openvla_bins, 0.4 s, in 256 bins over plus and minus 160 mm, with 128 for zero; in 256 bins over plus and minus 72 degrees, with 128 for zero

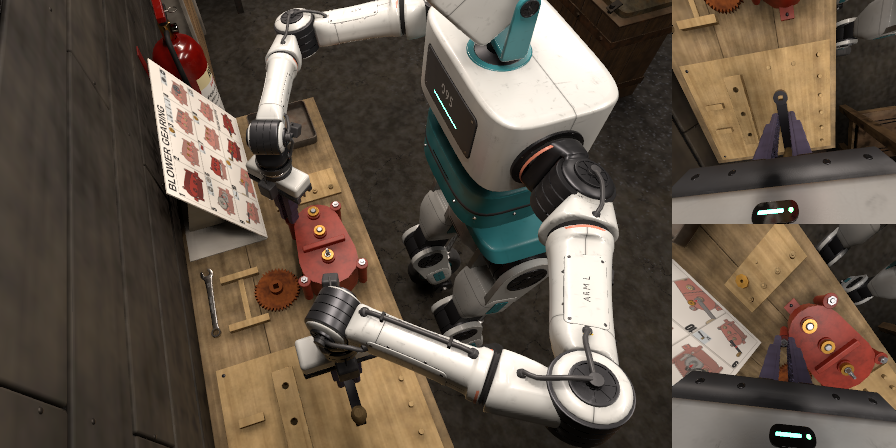R -105 -21 1091, 7 53 85, 83 44 -35, 12. L 20 266 843, 9 57 82, 96 -28 9, 17. Base. Camera 1824, -7 -53 -85

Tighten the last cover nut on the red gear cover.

128 128 128 134 175 204 0 128 128 128 128 128 128 0 128 128 128
